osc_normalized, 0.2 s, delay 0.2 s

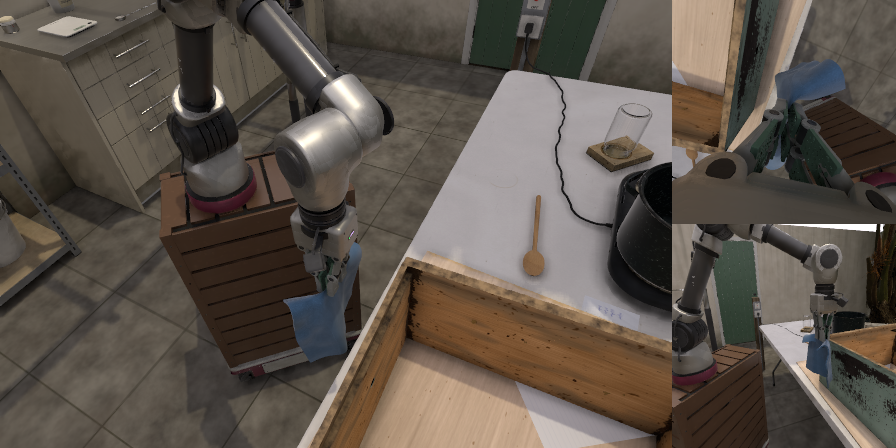R 773 90 1042, -1 0 -100, -67 -74 0, 5. Camera 1189 17 1591, -69 15 -71, 28 96 -7

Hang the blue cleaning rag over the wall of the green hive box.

[0.069, -0.066, 0.006, -0.009, -0.005, -0.007, 1.00]
